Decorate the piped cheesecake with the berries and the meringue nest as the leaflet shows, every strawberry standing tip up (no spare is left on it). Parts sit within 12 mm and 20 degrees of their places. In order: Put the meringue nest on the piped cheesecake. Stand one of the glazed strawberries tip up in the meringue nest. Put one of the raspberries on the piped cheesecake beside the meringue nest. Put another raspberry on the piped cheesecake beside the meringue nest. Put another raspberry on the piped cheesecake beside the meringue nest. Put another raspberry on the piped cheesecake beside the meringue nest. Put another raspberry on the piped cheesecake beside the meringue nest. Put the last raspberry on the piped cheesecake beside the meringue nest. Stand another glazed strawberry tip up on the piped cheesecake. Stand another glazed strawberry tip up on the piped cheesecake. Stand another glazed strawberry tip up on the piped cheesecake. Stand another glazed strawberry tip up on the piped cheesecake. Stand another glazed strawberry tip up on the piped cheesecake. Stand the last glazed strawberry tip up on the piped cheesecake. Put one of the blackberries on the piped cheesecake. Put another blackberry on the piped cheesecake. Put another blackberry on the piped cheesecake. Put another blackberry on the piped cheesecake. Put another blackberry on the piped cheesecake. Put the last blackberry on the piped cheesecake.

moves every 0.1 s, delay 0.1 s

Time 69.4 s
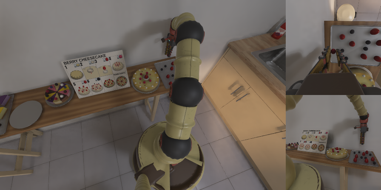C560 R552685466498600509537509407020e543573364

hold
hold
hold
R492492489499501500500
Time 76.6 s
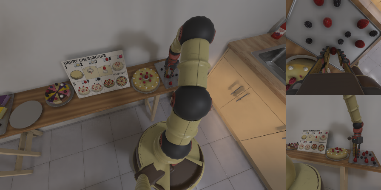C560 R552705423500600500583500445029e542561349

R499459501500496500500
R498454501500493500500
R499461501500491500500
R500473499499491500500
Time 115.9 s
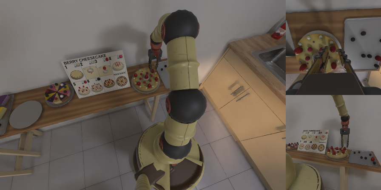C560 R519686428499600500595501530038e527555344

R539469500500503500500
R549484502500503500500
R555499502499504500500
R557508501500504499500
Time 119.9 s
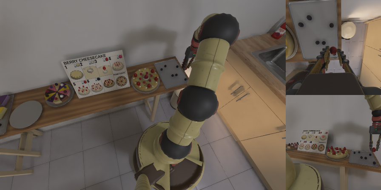C560 R585684428499600500596501528029e556557344

R487493499
R473488499
R458485501
R450488501
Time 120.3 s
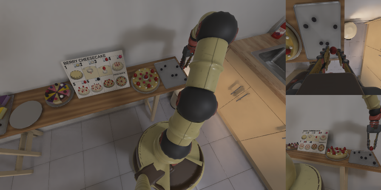C560 R577681428500600500596500528029e553555343

R447489502
R447490502
R448491503500499501500
R448494504
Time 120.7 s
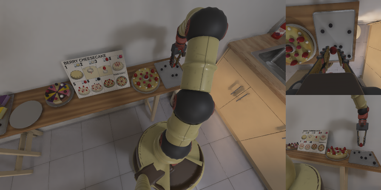C560 R556677430500600500596500528029e544552341

R447494503
R446494501
R446495500
R446497500
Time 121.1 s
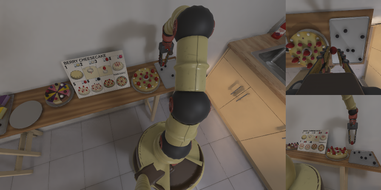C560 R534676431500600500596500529029e534551341

R446500500
R446502501500499501500
R447506502
R449511502
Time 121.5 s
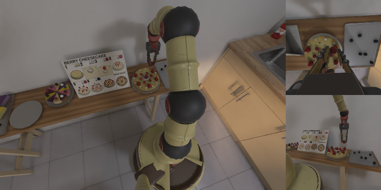C560 R512676432500600499595500530029e525552342

R461520502
R476527501
R491530500
R498527499
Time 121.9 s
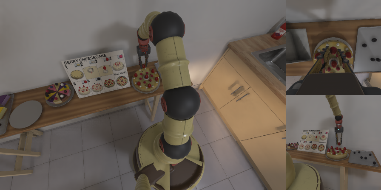C560 R498686433500600499595501530029e518557347

R501519499
R502512499501500500515
R501505499501500500508
hold
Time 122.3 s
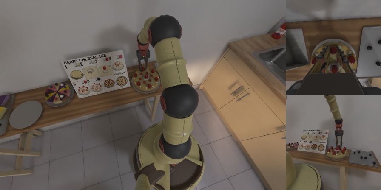C560 R498694433499600500595501530029e516561350

hold
hold
hold
R500498499
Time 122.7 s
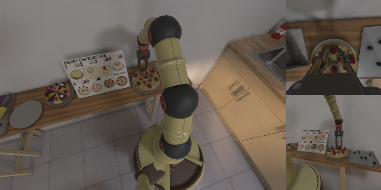C560 R498694433499600500595501530037e516562350

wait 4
R501498500
hold
hold
hold
R499483498500500500495
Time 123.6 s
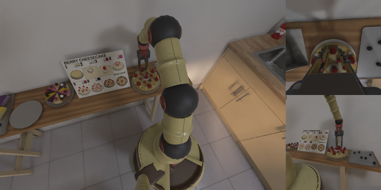C560 R498694433499600500595501530037e516562350

R501467498
R511458502501500501500
R525464504501501502505
R540481507502502504500
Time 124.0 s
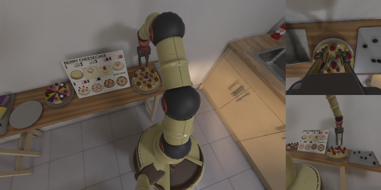C560 R500684433499600500595501530032e519557346

R551500509502502504500
R555514509502502504500
R553519511502501504500
R553522512503501504500
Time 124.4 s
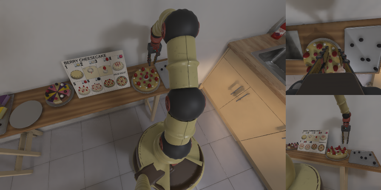C560 R515681437494600503596505528032e528556347

R551524513503502503500
R539522509503502503500
R524518504502501503500
R511508501
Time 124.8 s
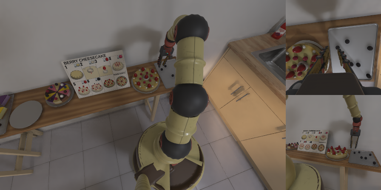C560 R538693442487599506596511526032e539563352

hold
hold
R499498498
hold
